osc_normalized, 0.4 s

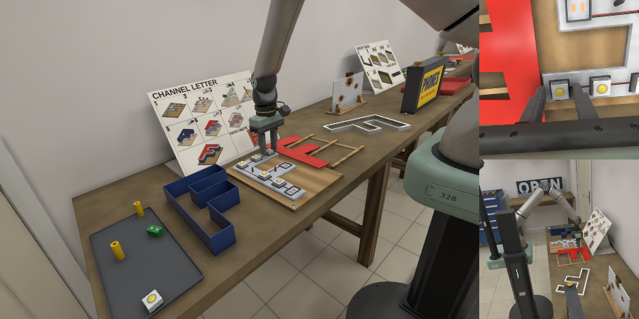R 114 -496 818, 0 0 -100, 100 -1 0, 38. Camera 608 34 1148, -51 -73 -44, -78 62 -12

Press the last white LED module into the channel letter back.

[0.005, 0.001, 0.056, 0.000, 0.000, 0.000, 0.31]
